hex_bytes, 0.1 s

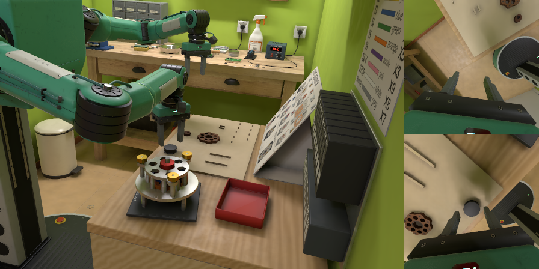R -74 455 967, 0 100 0, -84 0 -54, 58. L -10 320 1340, 0 100 0, -84 0 -54, 60. Camera 503, 2 41 91, 100 -6 0

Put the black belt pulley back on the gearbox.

80080080080080080079B800800800800800800736
